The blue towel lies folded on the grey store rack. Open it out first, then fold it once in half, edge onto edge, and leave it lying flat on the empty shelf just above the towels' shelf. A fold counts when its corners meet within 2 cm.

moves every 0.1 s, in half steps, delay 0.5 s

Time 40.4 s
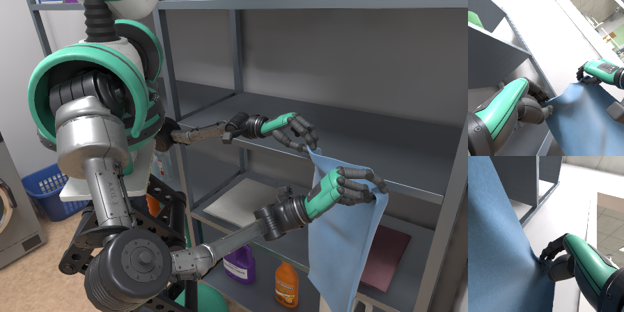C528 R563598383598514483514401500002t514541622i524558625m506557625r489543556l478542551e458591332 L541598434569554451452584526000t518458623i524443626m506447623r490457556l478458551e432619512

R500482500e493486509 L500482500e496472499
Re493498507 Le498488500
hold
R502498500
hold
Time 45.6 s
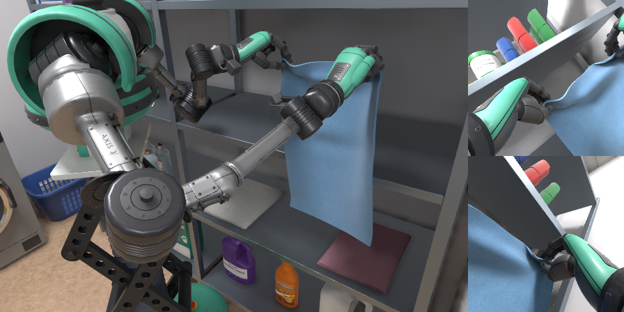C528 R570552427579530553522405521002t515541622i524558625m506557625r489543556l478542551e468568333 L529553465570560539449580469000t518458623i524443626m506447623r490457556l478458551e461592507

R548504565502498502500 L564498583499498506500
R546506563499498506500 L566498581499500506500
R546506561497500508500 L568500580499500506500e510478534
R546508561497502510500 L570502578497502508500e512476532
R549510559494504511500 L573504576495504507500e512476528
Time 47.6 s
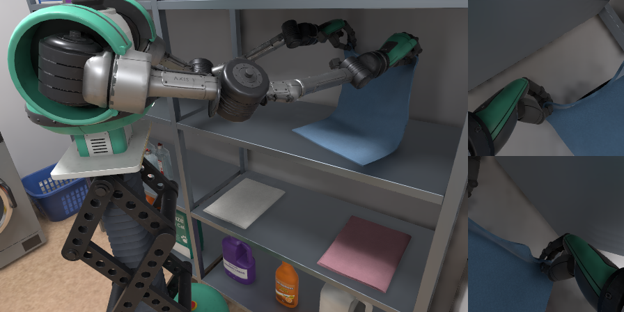C528 R616560481577548541541412526002t515540623i523558625m506557625r489543556l478542551e500552408 L590560532565570530438571467000t518458623i524443626m506447623r490457556l478458551e467576531

hold
hold
hold
R498514500500506500500 L502514498496500503500
R494530501498512498500e495512507 L502528498493500509500
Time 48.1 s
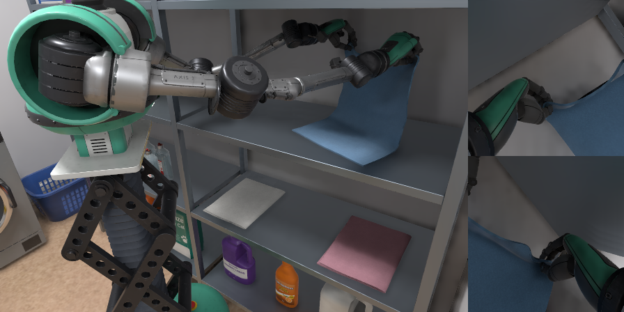C528 R617560481578549540541413527002t515540623i523558625m506557625r489543556l478542551e500551409 L590560532565570529438571467000t518458623i524443626m506447623r490457556l478458551e467576531

R492546501496516499500 L498542498490498515500
R490550499492520501500 L495546495487496518500
R486552496487520504500e489530505 L489550490485492522500e507498493
R483550492485518510500e493528489 L482548487485490524500
R482544485482510516500e500528470 L476542481485488524500
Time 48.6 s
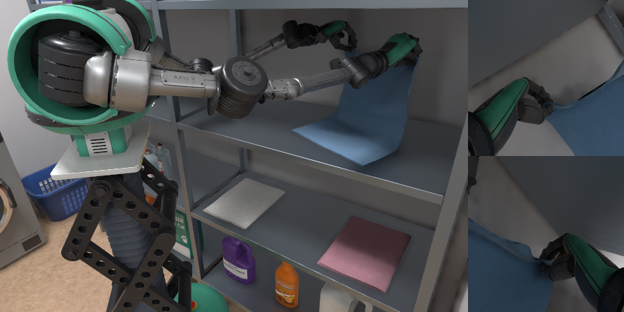C528 R616562481579548538542413525002t515540623i523558625m506557625r489543556l478542551e499552410 L591562532564572528437569466000t518458623i524443626m506447623r490457556l478458551e467576531

R478536483481504520500e504524456 L473538476485488524500
R477530479479496521500e509516447 L471532474485488522500
R474524480479490521500e512502443 L469526476487490518500
R474518480481486522500 L469522476490492517500
R474514480483484522500 L467518477494492517500
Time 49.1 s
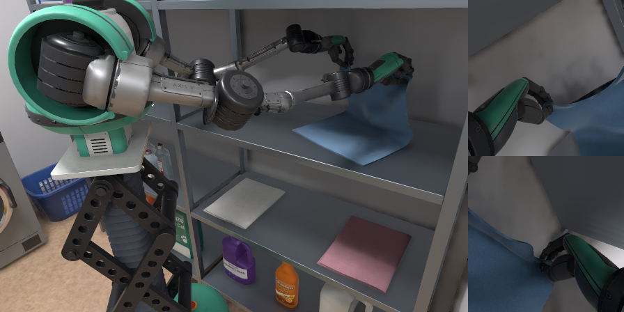C528 R613575479581555520550417527002t515540623i523558625m506557625r489543556l478542551e497558410 L587575530548585521428552454000t518459623i524443626m506447623r490457556l478458551e468576529

R475514478485482522500 L467516477494492515500
R475514478487482522500 L469516476496494516500
R477512479487480522500 L469516478498496516500
R477512479489478521500e511466461 L469516478498498514500
R475512476491476521500 L466516479498500514500
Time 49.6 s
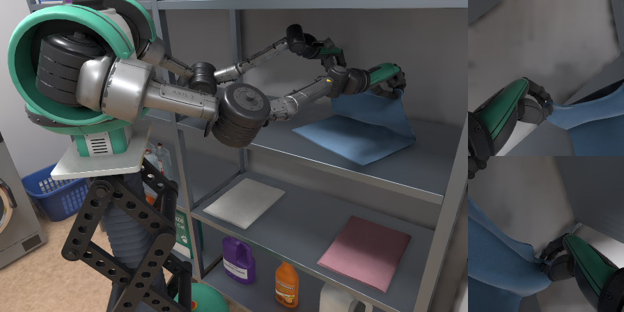C528 R606583474568572514561434543002t515540623i523557625m506556625r489543556l478542551e499561397 L579583523531594515425534442000t518459623i524443626m506447623r490457556l478458551e469578525

R473514476493476521500 L466518479500502514500
R475514476493476519500 L466518479502502512500
R475518476495476520500 L469520478502502512500
R477520477495476520500 L468522480500502512500
R477522477495476520500 L468524480501502510500
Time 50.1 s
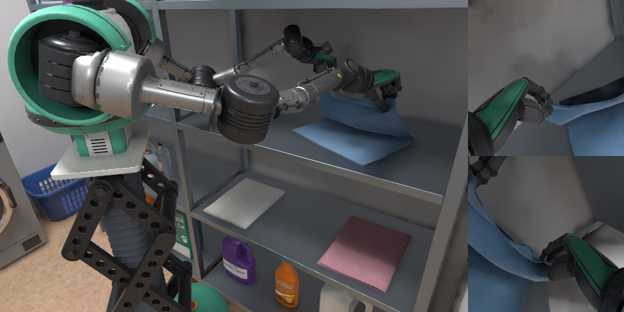C528 R599588469551585516562451561002t516540623i523557625m506556624r489543556l478542551e503554385 L570587517518597513424522438000t518459623i524443626m506447623r490457556l478458551e468580523

R479524479497476520500 L470528482499502508500
R478526481500476518500 L470530482499500508500
R480526483500478516500 L474528484
R482524485498480514500 L480524485497498504500
R487520488499484510500 L483520490
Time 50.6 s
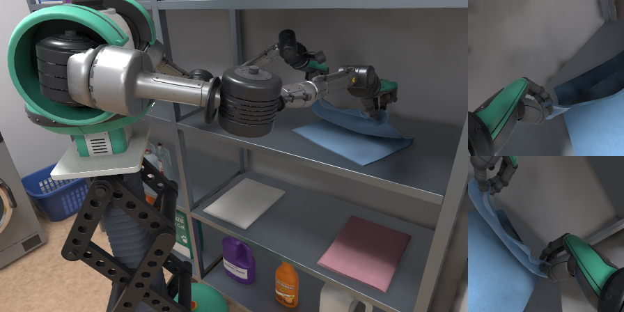C528 R590594463529593520553467578002t516539623i523557625m505556624r489543556l478542551e503548377 L560593511507599514421514440000t518459623i524443626m506447623r490457556l478458551e465584521

R491516493499490508500 L489516492498498502500
R495508495 L492510497
R498502500500498502500
R500500498
L500498500
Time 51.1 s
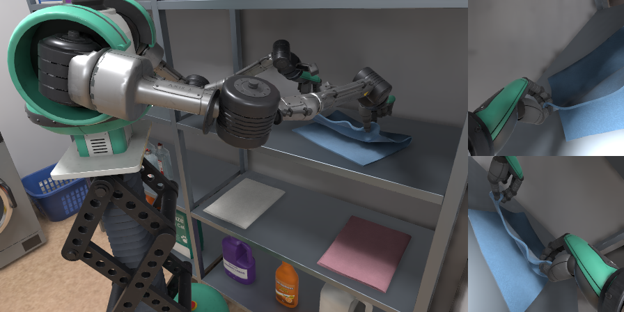C528 R585601459512596524541473587002t517539623i523557625m505556624r489543556l478542551e502553379 L554600507503599512421510439000t518459623i524443626m506447623r490457556l478458551e461588521

hold
hold
hold
R498502486494496501500 L499504496498502500500
R496508471490494503500 L495508491494504499500
